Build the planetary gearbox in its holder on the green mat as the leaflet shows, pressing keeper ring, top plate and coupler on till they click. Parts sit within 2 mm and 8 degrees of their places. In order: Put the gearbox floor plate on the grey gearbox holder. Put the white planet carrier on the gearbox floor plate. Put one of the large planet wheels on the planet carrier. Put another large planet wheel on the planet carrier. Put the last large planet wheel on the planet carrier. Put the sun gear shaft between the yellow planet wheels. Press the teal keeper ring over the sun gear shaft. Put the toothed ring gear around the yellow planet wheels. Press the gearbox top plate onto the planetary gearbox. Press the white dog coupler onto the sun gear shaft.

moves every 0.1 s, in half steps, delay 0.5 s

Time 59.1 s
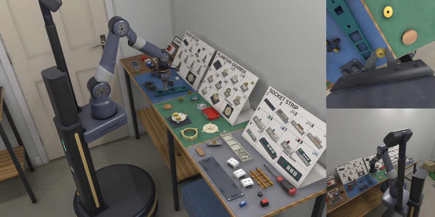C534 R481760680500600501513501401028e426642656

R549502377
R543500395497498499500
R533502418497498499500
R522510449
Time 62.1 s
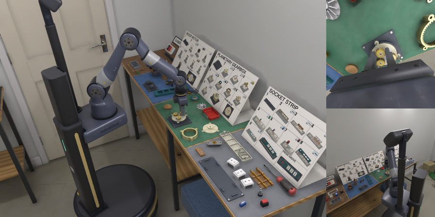C534 R503769622500600500518500402028e443651629

R497502499500500500509
hold
R500498500
hold
hold
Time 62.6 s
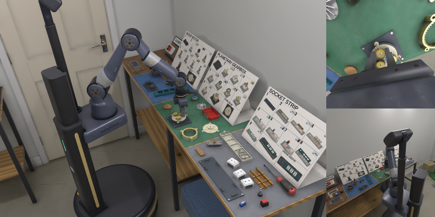C534 R503770622500600500518500402028e444651629

hold
R497488499
R497474499
R500456500
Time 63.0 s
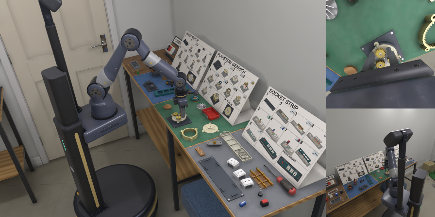C534 R503771622500600500518500402037e444652629

R500446500
R498452501
R498468501
R500484500
hold
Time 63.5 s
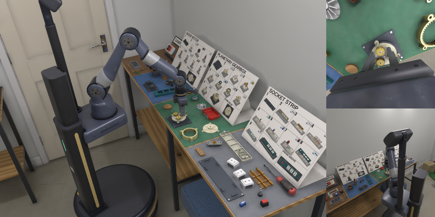C534 R503767622500600500518500402037e442650629

hold
hold
B500498500
B498491500
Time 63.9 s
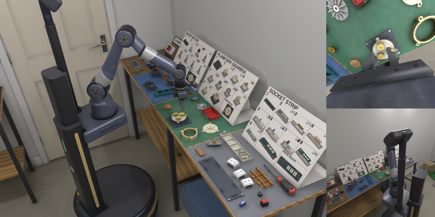C534 R503758622500600500518499402037e437647630

B496482500
B495473500
B493464500
R499500498 B491456500
B490449501
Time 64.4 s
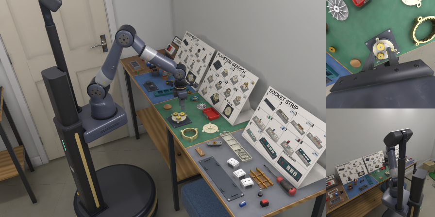C534 R503758622500600499518499402037e437647630

B490443501
B488438500
B487435500
B487434501
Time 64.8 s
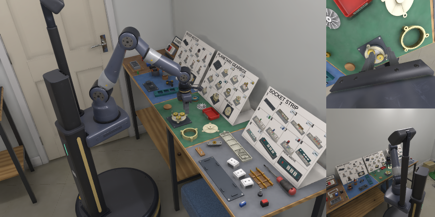C534 R509758610500600499518499402037e443647620

B487432501
B487433500
B488435500
B488438500
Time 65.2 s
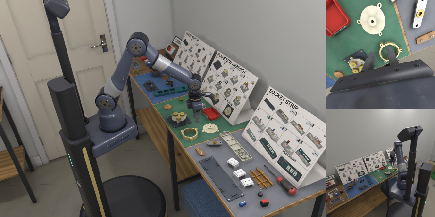C534 R522758587500600500518500402037e455646598

B489444500
B490451500
R497498504500498500500 B492457501
B494465501
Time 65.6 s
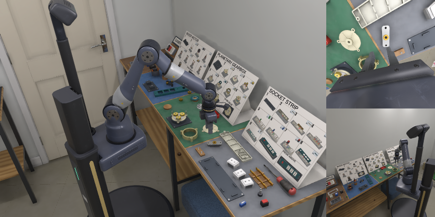C534 R536758561500600500519500402037e469646572

R499498503500500500500 B495473500
B496483500
B498492500
hold
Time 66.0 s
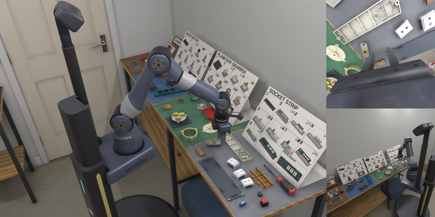C534 R548758540500600500519500402037e481646550

hold
hold
R499500498
hold
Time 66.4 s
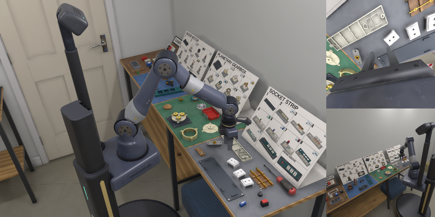C534 R553758531500600500519500402037e487647539

hold
R504500486500498500489
R512500468
R526502443500494500500
R535506422500492500500
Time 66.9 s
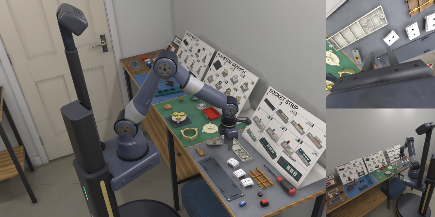C534 R553758531500600500519500402037e488647539

R543508404500492500500
R545506398500490500500
R545506395499490498500
R545506395499490498500
R545506395499490498500
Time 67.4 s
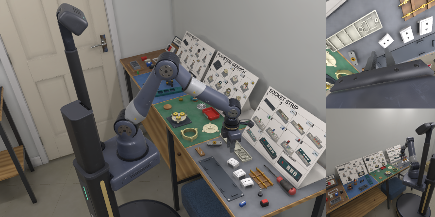C534 R556758524500600500522500402026e490649536

R544506396499490498500
R540506405499490498500
R531506424499492498500
R520512453
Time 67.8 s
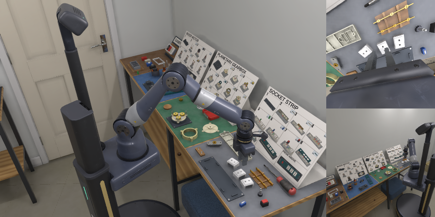C534 R566760502500600500528500404026e498657525

R509516479
R503512494
hold
hold
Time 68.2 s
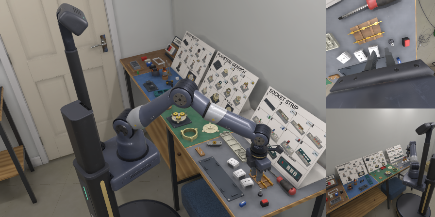C534 R575762480500600501536501407026e505670513

hold
hold
hold
hold
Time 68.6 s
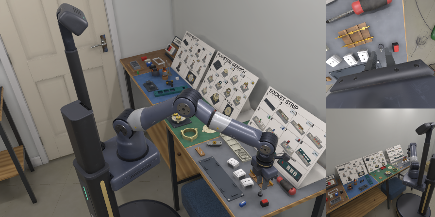C534 R578765473500600500537500407026e507677509

hold
R496512500
R493526499
R495532498
R496530500
R496522502
R498510501
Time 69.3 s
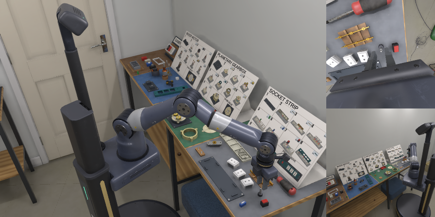C534 R578765473500600500537500407026e507676509

hold
hold
R498498501498500501474
hold
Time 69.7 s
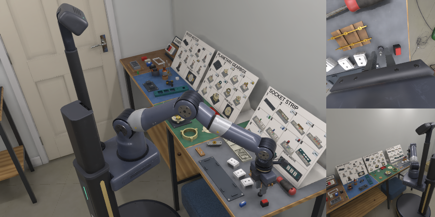C534 R577772473500600500537500407026e508679508

hold
hold
hold
hold
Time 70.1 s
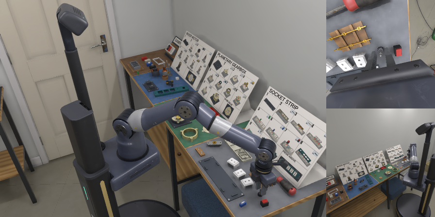C534 R577773473500600500537500407026e508679508

hold
hold
R498486501
R498470501
